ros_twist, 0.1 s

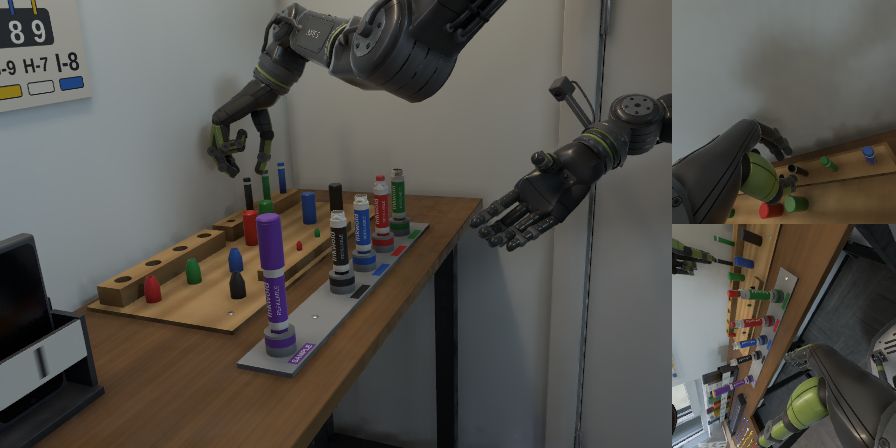R 233 113 833, -6 100 8, 61 10 -79, 96, tips 15 -12 123, 21 106 124, 4 106 125, -13 107 122, -28 104 102. L 634 215 841, 0 0 -100, -77 -63 0, 26, tips 15 -26 124, 24 -68 125, 7 -67 125, -10 -41 66, -21 -39 60. Camera -161 775 1045, 70 -65 -30, -70 -71 -6

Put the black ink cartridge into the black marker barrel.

right_twist: {linear: {x: 0.000, y: 0.000, z: 0.000}, angular: {x: 0.00, y: 0.00, z: 0.00}}
right_gripper: {position: 0.096}
right_thumb: {thumb_x: 0.000, thumb_y: 0.000, thumb_z: 0.000}
right_index: {index_x: 0.000, index_y: 0.000, index_z: 0.000}
right_middle: {middle_x: 0.000, middle_y: 0.000, middle_z: 0.000}
right_ring: {ring_x: 0.000, ring_y: 0.000, ring_z: 0.000}
right_little: {little_x: 0.000, little_y: 0.000, little_z: 0.000}
left_twist: {linear: {x: -0.004, y: 0.009, z: -0.023}, angular: {x: 0.00, y: 0.00, z: 0.00}}
left_gripper: {position: 0.026}
left_thumb: {thumb_x: 0.000, thumb_y: 0.000, thumb_z: 0.000}
left_index: {index_x: 0.000, index_y: 0.000, index_z: 0.000}
left_middle: {middle_x: 0.000, middle_y: 0.000, middle_z: 0.000}
left_ring: {ring_x: 0.000, ring_y: 0.000, ring_z: 0.000}
left_little: {little_x: 0.000, little_y: 0.000, little_z: 0.000}
